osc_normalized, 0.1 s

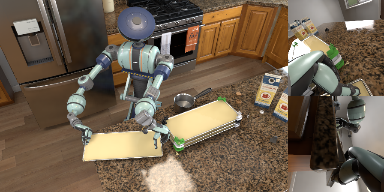R 820 -41 13, 85 42 -32, -26 86 45, 0, tips 14 39 125, 17 49 125, 6 45 63, -10 43 55. L 683 400 57, 12 10 -99, 48 -88 -3, 26, tips 48 -1 121, 20 -41 116, 5 -42 114, -11 -44 112. Camera 1495 622 1168, -69 -28 -67, -36 93 -2

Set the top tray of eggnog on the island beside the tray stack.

[-0.003, 0.007, 0.000, 0.000, 0.000, 0.000, 1.00, 0.000, 0.000, 0.000, 0.000, 0.000, 0.000, 0.000, 0.000, 0.000, 0.000, 0.000, 0.000, 0.003, -0.004, 0.014, 0.000, 0.000, 0.000, 0.45, 0.000, 0.000, 0.000, 0.000, 0.000, 0.000, 0.000, 0.000, 0.000, 0.000, 0.000, 0.000]
